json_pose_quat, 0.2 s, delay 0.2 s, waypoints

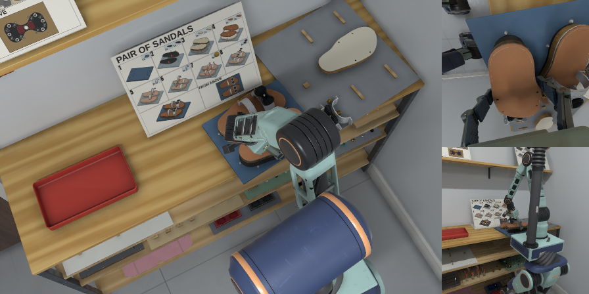R 386 -62 61, 11 -42 -90, 97 23 1, 107. Base. Camera -124 277 1428, 38 -13 -92, -44 -90 -5
{"arm": {"position": [0.386, -0.062, 0.061], "rotation": [0.179, 0.607, 0.762, -0.134], "gripper": 0.107}, "base": [0.000, 0.000, 0.000]}

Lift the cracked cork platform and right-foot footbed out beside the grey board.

{"arm": {"position": [0.386, -0.062, 0.073], "rotation": [0.176, 0.608, 0.763, -0.132], "gripper": 0.089}, "base": [0.000, 0.000, -0.001]}
